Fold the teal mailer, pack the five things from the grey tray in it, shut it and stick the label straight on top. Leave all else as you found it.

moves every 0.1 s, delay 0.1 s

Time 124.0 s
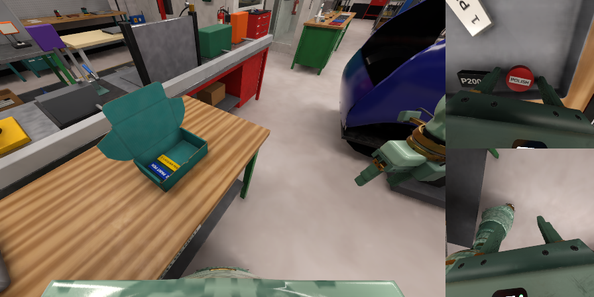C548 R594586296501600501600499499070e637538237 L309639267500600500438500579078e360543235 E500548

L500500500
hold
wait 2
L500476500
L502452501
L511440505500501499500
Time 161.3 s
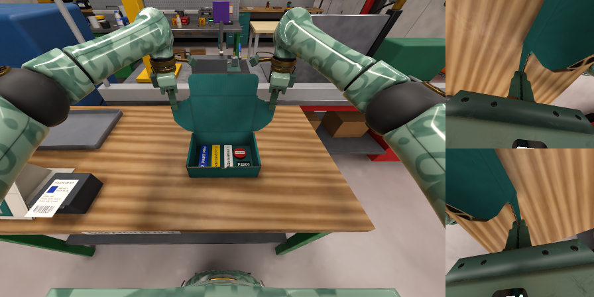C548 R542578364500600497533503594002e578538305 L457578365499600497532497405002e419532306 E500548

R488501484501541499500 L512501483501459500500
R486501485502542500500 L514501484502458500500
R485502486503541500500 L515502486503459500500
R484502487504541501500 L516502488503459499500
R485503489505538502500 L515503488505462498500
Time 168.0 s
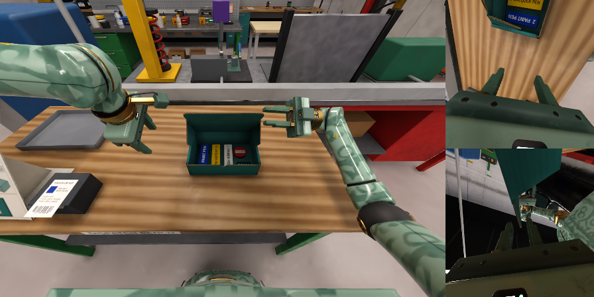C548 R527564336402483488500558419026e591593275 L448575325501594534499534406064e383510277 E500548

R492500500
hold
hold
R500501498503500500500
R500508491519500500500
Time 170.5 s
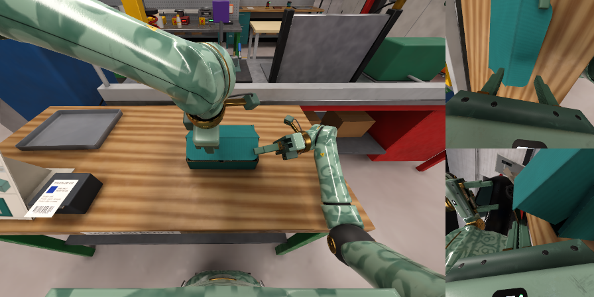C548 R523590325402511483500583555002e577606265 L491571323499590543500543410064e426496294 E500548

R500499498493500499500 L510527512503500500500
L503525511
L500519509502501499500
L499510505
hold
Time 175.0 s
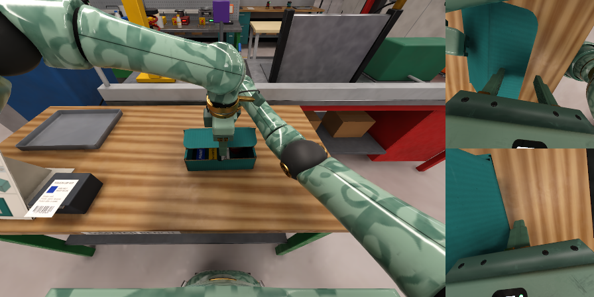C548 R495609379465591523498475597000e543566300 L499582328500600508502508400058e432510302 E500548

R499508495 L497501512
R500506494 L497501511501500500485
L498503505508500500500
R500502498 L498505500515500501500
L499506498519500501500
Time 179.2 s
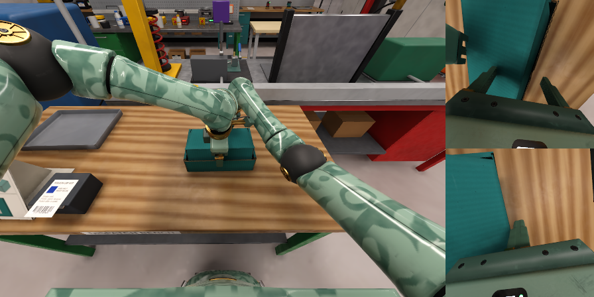C548 R495610377465591523497474596000e544570299 L496602336499598522503522403092e432520306 E500548

L501510492489500500500
L500511493492500500500
L500510495
L500507497498500500500
hold
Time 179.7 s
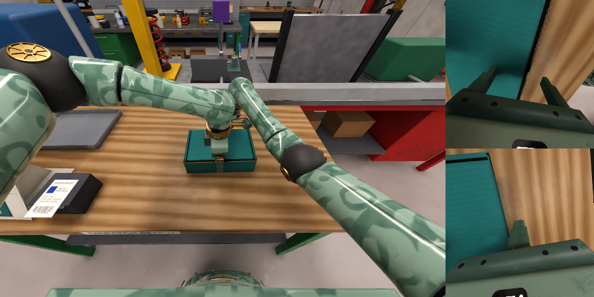C548 R495610377465591523497474596000e544570299 L496606333500600506503506400092e432526307 E500548

hold
R503481502 L500492499
R508464503 L500483499
R523459495499500499500 L498475500502501500500e497481496
R539469484498501497500 L496473500505502499497
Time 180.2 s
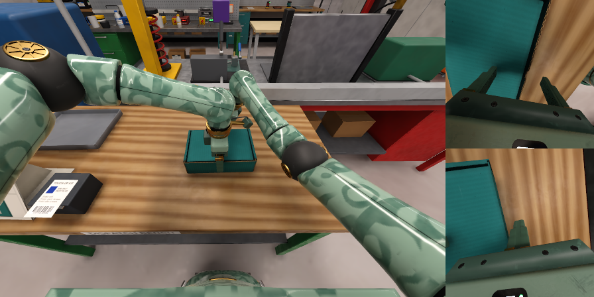C548 R496603378465591524497474596000e545567300 L496604332500600505503505400092e432524306 E500548

R551479476495501493500 L491475504514505497500
R555486471492501489514 L485478506522509495486
R554489471490501487509e531503501 L479484507526510494500
R555489471490502486500e549491504 L476488506527511494486
R557488471490502486508e565476505 L476492506527511494500
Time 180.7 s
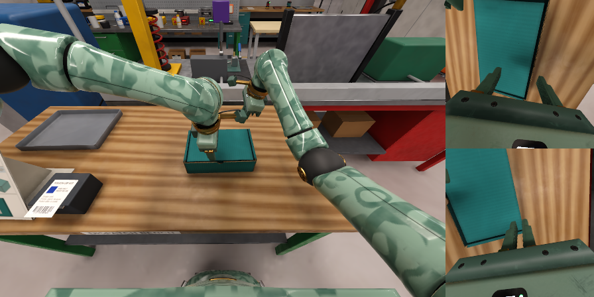C548 R520592366477596516496483598008e558573299 L490592335508594533493533406075e420515302 E500548

R555488470490501487512e568463502 L477493506527511494486
R548491473490501489500e558460498 L476493506528511494500
R536493479492501491500e541465497 L476492505528511494487
R520496488494501495500e521479498 L476492505528510494500
Re507491500 L476493504527510494492
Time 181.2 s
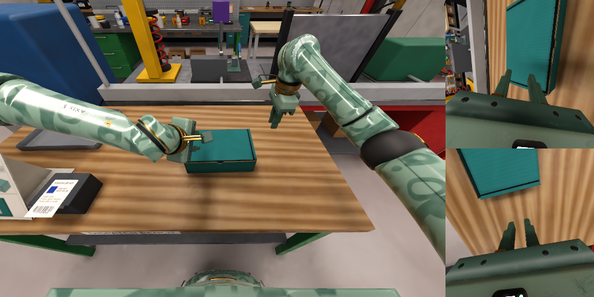C548 R545587353499600503496497600020e587558299 L478588338528566569483574435034e396524294 E500548

R502500499 L479493503523509495500
L484495502518507496500
L491497501510503498500
L497499501504501499500
hold
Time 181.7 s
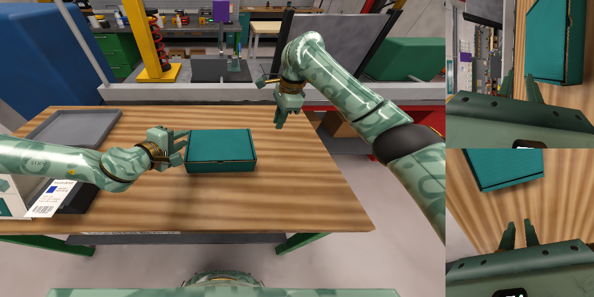C548 R547586352500600500497500600020e589555299 L469585339542537583483593467026e380537282 E500548

hold
hold
hold
B498503505
B493509512
B488516521
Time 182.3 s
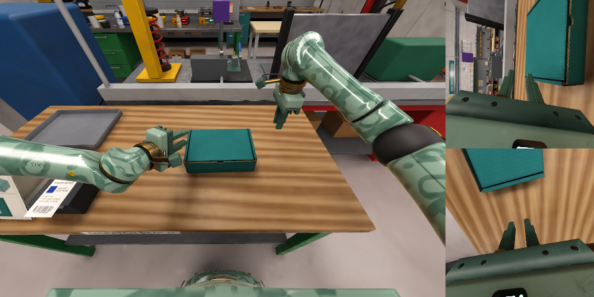C548 R547586352500600499497501600020e588555299 L469585339542536583484593468026e379537281 E500548

B483522530
B478528538
B474533544
B471537549
B469539553
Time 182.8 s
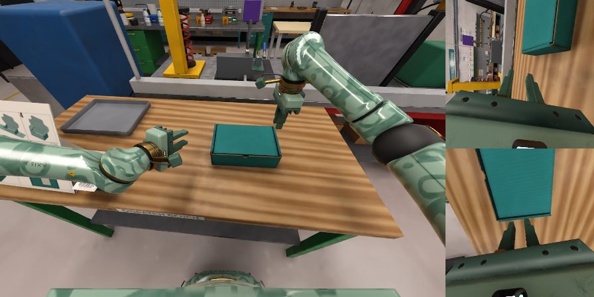C548 R547586352500600499497501600020e589555299 L468585339542536583484593468026e379537282 E500548

B468539554
B467540555
B468540554
B470538550
B473535547
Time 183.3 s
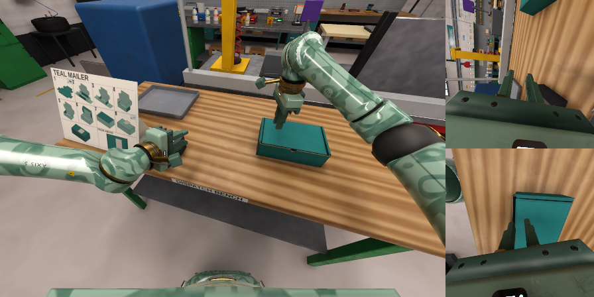C548 R547586352500600499497501600020e589555299 L469585339542536583484593468026e380537282 E500548

B477530540
L502500500 B481525533
B485519525
B491512516
hold
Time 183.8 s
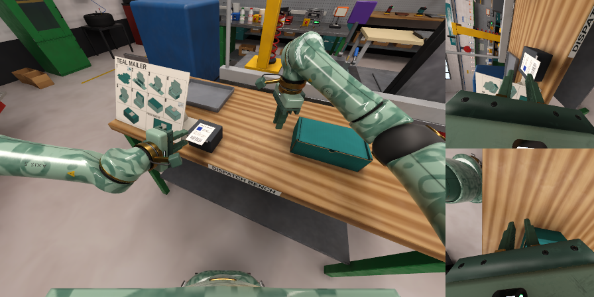C548 R547586352500600499497501600020e590555299 L469585339543536583484593468026e380538282 E500548

hold
hold
hold
hold
hold
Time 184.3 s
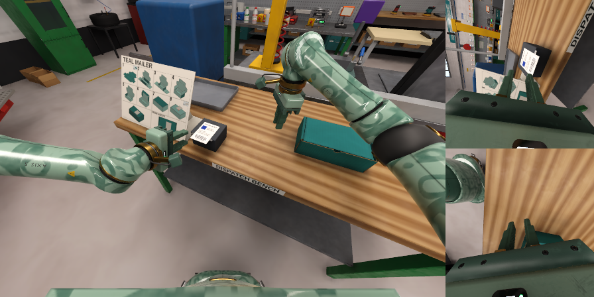C548 R547586352500600499497501600020e589555299 L468585339542536583484593468026e379538282 E500548

hold
L499515502
L497530506
L500538513
L505537519e514520513
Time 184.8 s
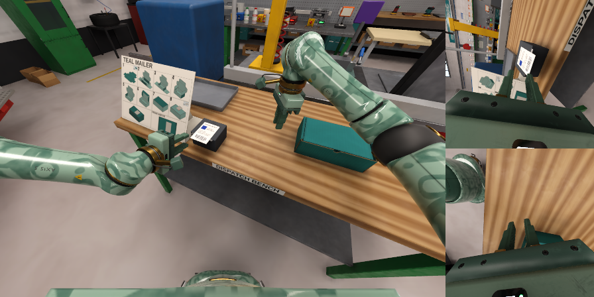C548 R547586352500600499497501600020e589555299 L468590340542536583484593468026e380542283 E500548

L508530520e517515515
L509521517e515511513
L505510509e509506507
L502503503e503502502
Le500499500
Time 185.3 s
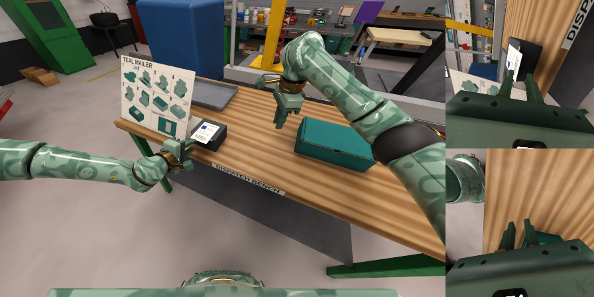C548 R547586352500600499497501600020e589555299 L471605348543536583484593468026e387549288 E500548

hold
hold
hold
L500499499
hold
L501500501
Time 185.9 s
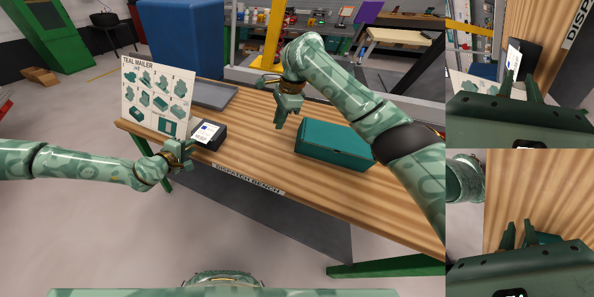C548 R547586352500600499497501600020e589555299 L471605349542536583484593468026e387549288 E500548

L504501507501501500500
L508502513
L510501516
L509500516
L506499512
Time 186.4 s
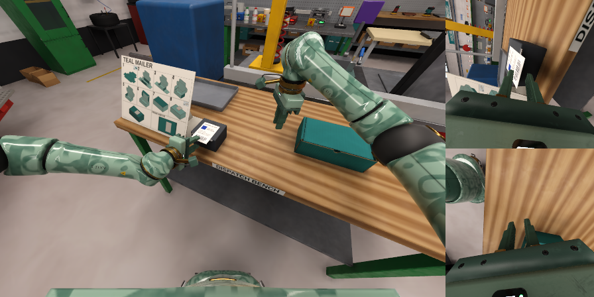C548 R547586352500600499497501600020e589555299 L474606354543536583483593469026e390550291 E500548

L504499508
L502499504
hold
hold
L500499499500500500474
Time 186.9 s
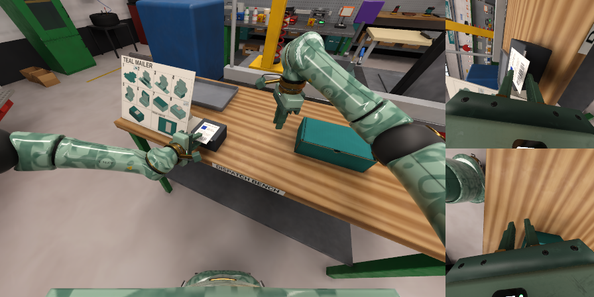C548 R547586352500600499497501600020e589555299 L476606358543536583483593469026e393550293 E500548

hold
hold
hold
hold
L499501498e502496502
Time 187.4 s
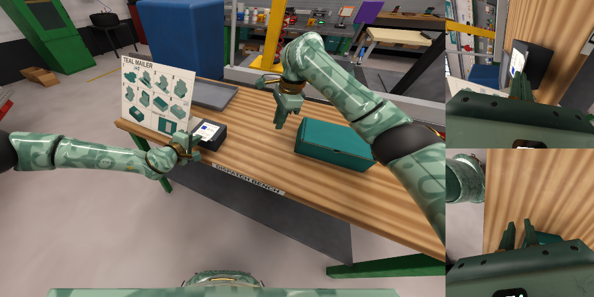C548 R547586352500600499497501600020e589555299 L476605358543534583484594470000e393550293 E500548

L499498497
L498493496
L497488494
L496483491
L496479490
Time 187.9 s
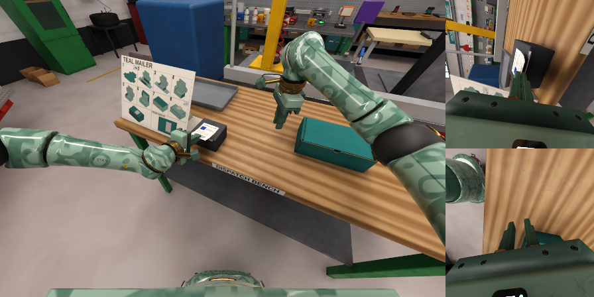C548 R547586352500600499497501600020e589555299 L475602356543535583483594469000e392547293 E500548

L494475488
L492471485e487479490
L492467485
L495468488
L497474493
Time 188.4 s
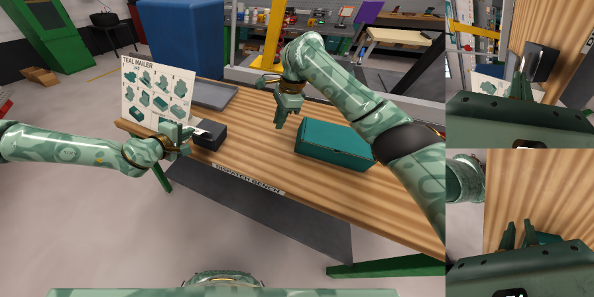C548 R547586352500600499497501600020e589555299 L472587350543536583483593469000e386538288 E500548

L499482498
L500490499
hold
hold
L500500500
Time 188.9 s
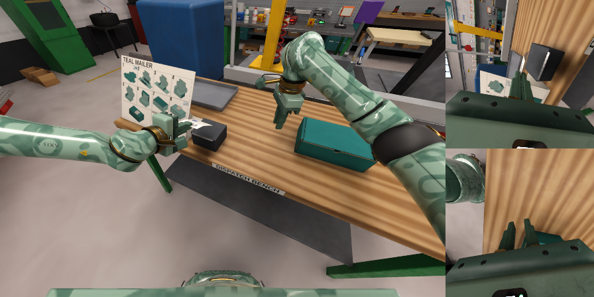C548 R547586352500600499497501600020e589555299 L471581348543536583483593469000e383533286 E500548

hold
hold
hold
B501499499
B503496496
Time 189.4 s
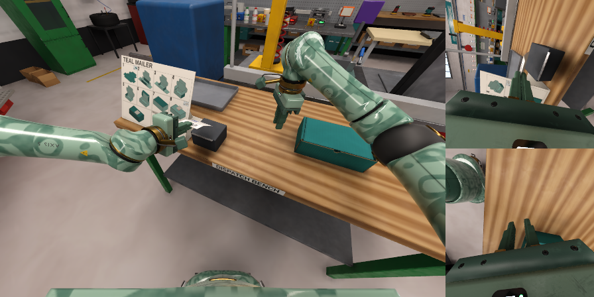C548 R547586352500600499497501600020e589555299 L471581349543536583483593469000e383533286 E500548

B506492492
B509488487
B512483482
B515479477
B518475473
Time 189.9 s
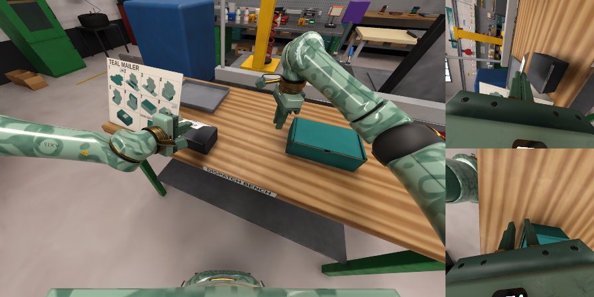C548 R547586352500600499497501600020e588555299 L471581349543535583484594469000e382533284 E500548

B520472471
B521469468
B522468466
B524467464
B525465463
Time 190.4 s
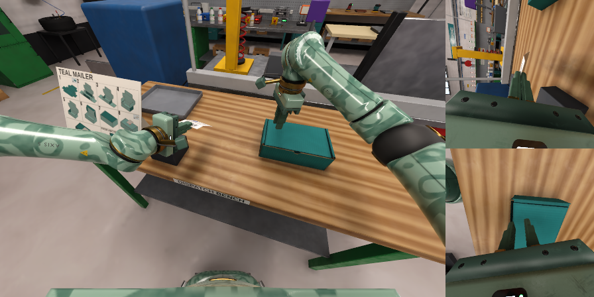C548 R547586352500600499497501600020e589555299 L471581349543536583483593469000e383533286 E500548

B524465464
B525464463
B523467465
B522469467
B521470469
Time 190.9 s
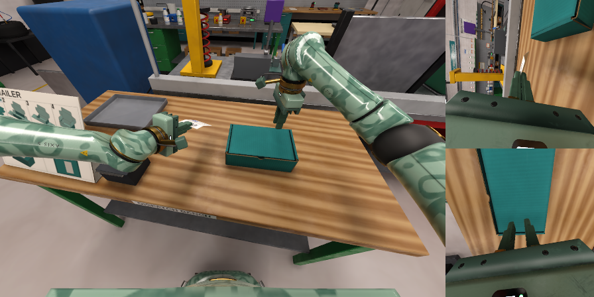C548 R547586352500600499497501600020e589555299 L471581349543536583483593469000e383533285 E500548

B519473471
B517476475
B514480479
B511484484
B508490488
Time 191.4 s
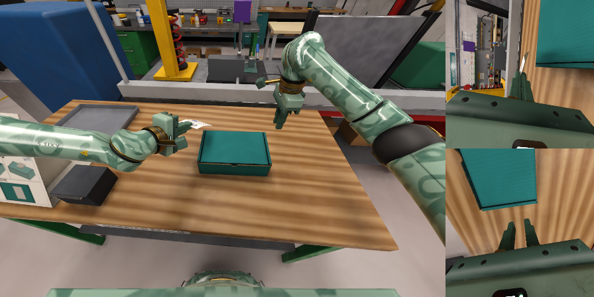C548 R547586352500600499497501600020e588555299 L471581349543536583483593468000e382533284 E500548

B505494493
hold
hold
hold
hold
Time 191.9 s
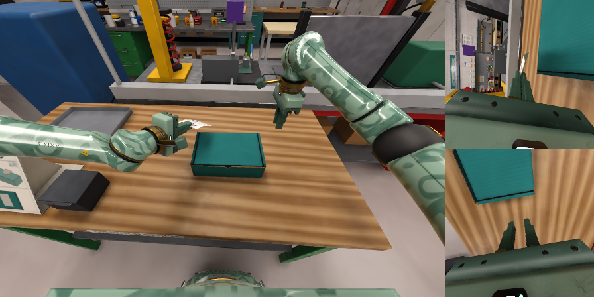C548 R547586352500600499497501600020e589555299 L471581349543536583483593469000e384533286 E500548

hold
L511501494500495500500
L522503487500490500500
L532504483500486500500
L534504482500484500500
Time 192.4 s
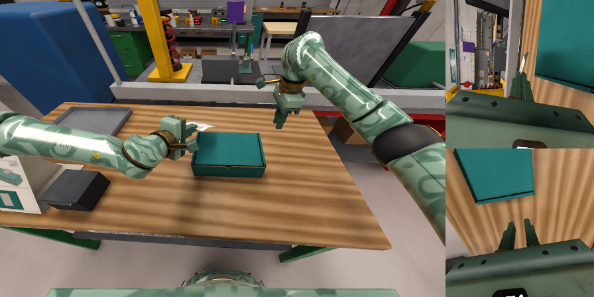C548 R547586352500600499497501600020e589555299 L477582346535536586487593467000e388535290 E500548

L535505482500484500500e559528532
L535506482500484500500e564534526
L537507485501484501500e565541518
L536510488501485501500e563545509
L531510492500490500500e549534502
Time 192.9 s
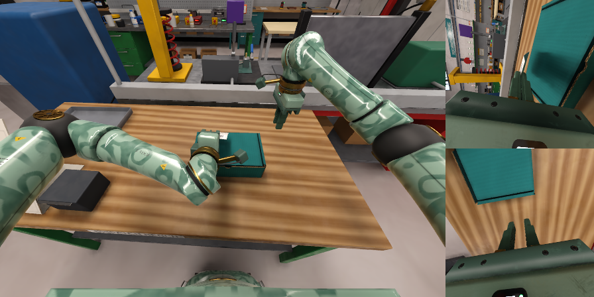C548 R547586352500600499497501600020e589555299 L495585337510536593496593464000e418551304 E500548

L524508496500495500500e533521499
L513504498e516508499
Le506504499
hold
hold
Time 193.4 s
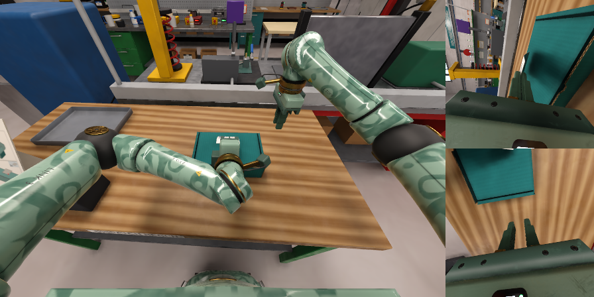C548 R547586352500600499497501600020e589555299 L503588336503536593498593464000e433561305 E500548

hold
R483502500500501500497e491496504 L500504502500499499500
R465505501500501500504e479495509 L500510504
R453507502501501500500 L500515502
R449508503501502500496 L500517498
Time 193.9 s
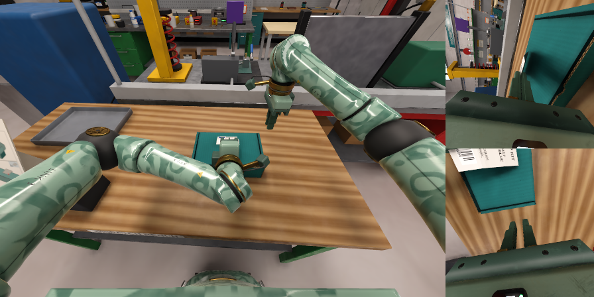C548 R540587352500600499498501600014e585554301 L503591337502536593499593464000e433562304 E500548

R448508502 L500516495e502506498
R448510502500502501500 L500516494e502506498
R452518502501502501500 L500516495e502507498
R457527501501502500500 L500515495e502508498
R469529501 L500510497
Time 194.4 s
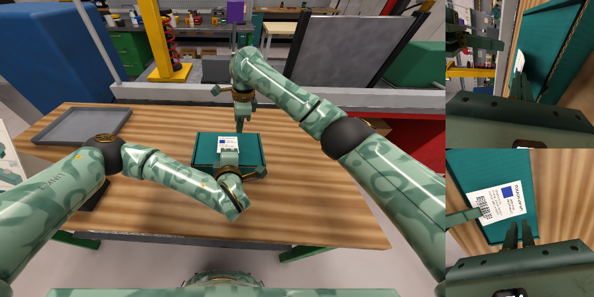C548 R512595354500600499501501600010e564556305 L504600335503536593500593464000e434565303 E500548

R481526500501501500500
R492520500501501501500
R497515500 L500499499500500500514
R500508500 L500498499500500500509
L500497498
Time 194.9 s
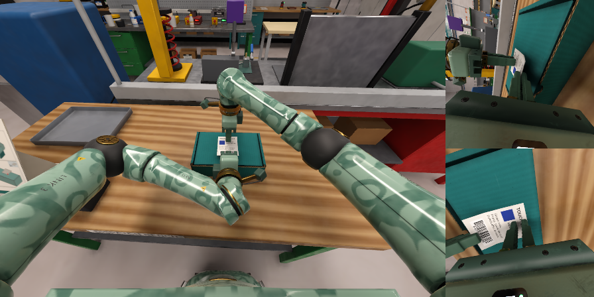C548 R504605354500600500503500600010e554562303 L504602334503536593499593464002e434566303 E500548

L497497493498500500500
L494497487494500500500
L488497485491500500500
R500500499 L481495486490500500500
R500494498 L471489492492498501500e472494498
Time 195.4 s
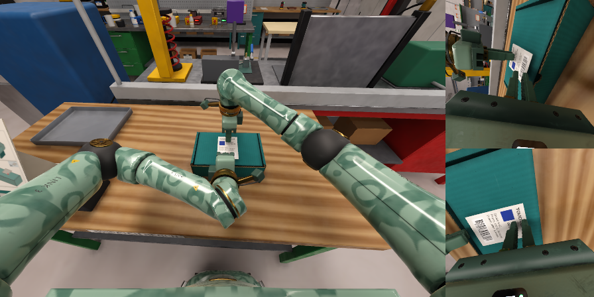C548 R504606354500600500503500600010e555562303 L501600330503543590499590457008e431568302 E500548

R500489494 L461483498495497502505e466489497
R500490482 L453479504497496503500e459483496
R500497471 L448480508497495503540e454479493
R501507477 L446482515497494503540
R500513489 L446485521497494504540
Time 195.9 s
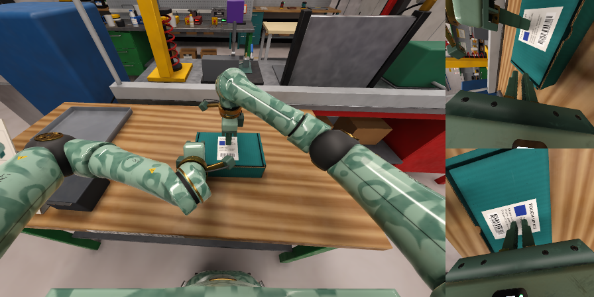C548 R504603348500600501503499600010e560563303 L481592330497552586499586448010e412561300 E500548

R500511497 L446487526497495504540
R500504498 L448489526497495503540
R500495497 L457490522497496502540
R500488494 L468493516498497502540e478485485
R500488482 L483495509499498501529
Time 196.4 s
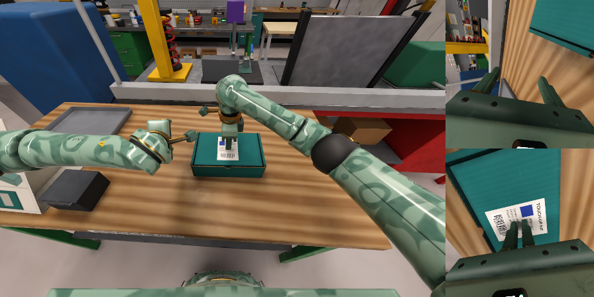C548 R504605344500600500503500600010e562565302 L453586343486556581499582443088e390551290 E500548

R500496472e514503498
R500507477
R500514489
R500512497
hold
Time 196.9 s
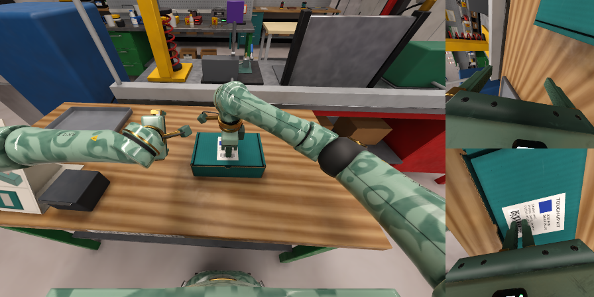C548 R504606336500600500503500600010e566567301 L450585344485557581499582443110e387548288 E500548

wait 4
L500500500
hold
hold
R504483499 L501500500
R510465497499500500511
R526459494500500500500
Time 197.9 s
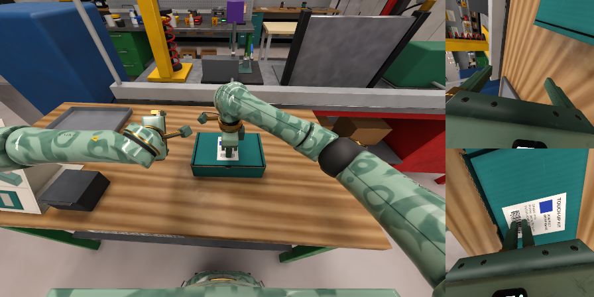C548 R504604336500600500503500600010e567565302 L450585344485557581499582443110e387548289 E500548

R541466490500500500524e540476499
R553473488e550483491
R557479487499500500525e552486486
R559482487e553486481
R559483486499500499525e551486477
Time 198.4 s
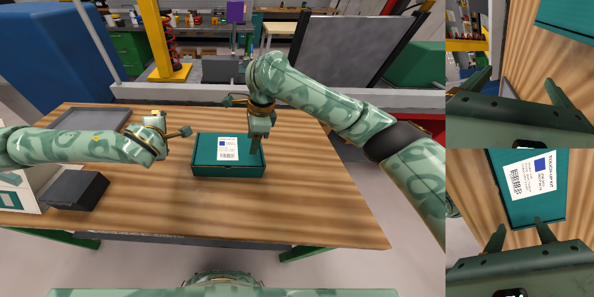C548 R522589332499600501503499600060e587554300 L450586344485557581499582443110e387548289 E500548

R559482486e550481473
R556483487499500499513e546480471
R548485489
R536489491
R520494495500500500500
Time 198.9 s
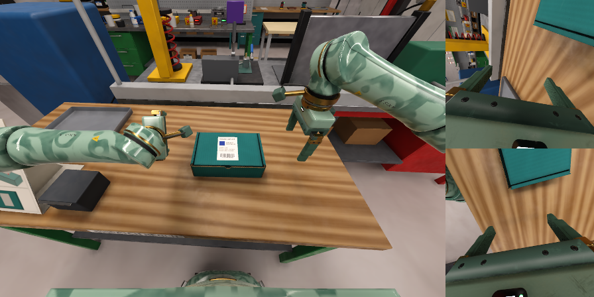C548 R551581325500600500503500600110e611546286 L450586344485557581499582443110e387548289 E500548

R507497498
hold
hold
hold
hold
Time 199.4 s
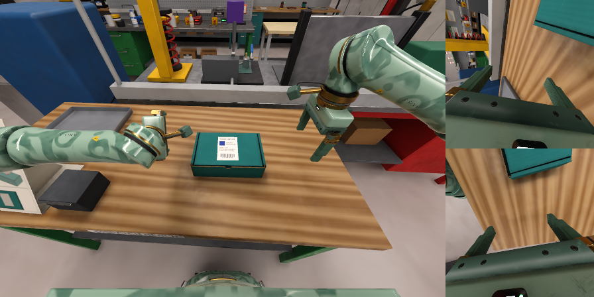C548 R559579323500600500503500600110e615545283 L450586344485557581499582443110e387548289 E500548

hold
hold
hold
hold
hold
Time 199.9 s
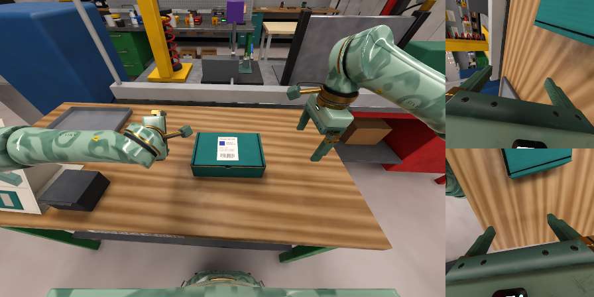C548 R559579323500600500503500600110e615545283 L450586344485557581499582443110e387548289 E500548

hold
hold
hold
hold
hold
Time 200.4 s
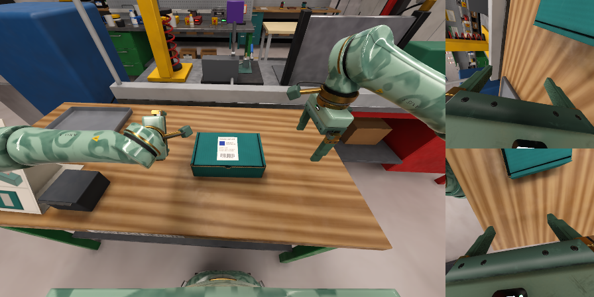C548 R559579323500600500503500600110e615545283 L450586344485557581499582443110e387548289 E500548

done
